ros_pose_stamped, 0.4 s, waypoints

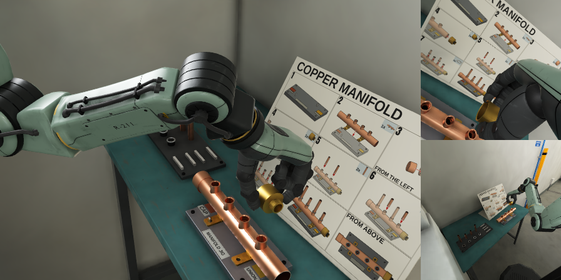R 336 -516 162, 0 0 -100, 89 -45 0, 34, tips 19 29 149, 31 82 150, 7 83 149, -14 51 67. Base. Camera -189 -780 641, 68 49 -54, 59 -81 0
pose: {position: {x: 0.3363, y: -0.5164, z: 0.1617}, orientation: {x: 0.852, y: 0.523, z: 0.002, w: 0.000}}
gripper: {position: 0.0345}
thumb: {thumb_x: 0.0194, thumb_y: 0.0288, thumb_z: 0.1487}
index: {index_x: 0.0308, index_y: 0.0822, index_z: 0.1497}
middle: {middle_x: 0.0075, middle_y: 0.0827, middle_z: 0.1494}
ring: {ring_x: -0.0135, ring_y: 0.0512, ring_z: 0.0671}
base: {forward: 0.0000, left: 0.0000, turn_left: 0.000}

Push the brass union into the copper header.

pose: {position: {x: 0.2852, y: -0.5854, z: 0.1252}, orientation: {x: 0.855, y: 0.519, z: 0.002, w: 0.000}}
gripper: {position: 0.0197}
thumb: {thumb_x: 0.0217, thumb_y: 0.0567, thumb_z: 0.1405}
index: {index_x: 0.0289, index_y: 0.0690, index_z: 0.1467}
middle: {middle_x: 0.0071, middle_y: 0.0703, middle_z: 0.1453}
ring: {ring_x: -0.0135, ring_y: 0.0512, ring_z: 0.0670}
base: {forward: -0.0002, left: 0.0000, turn_left: 0.000}
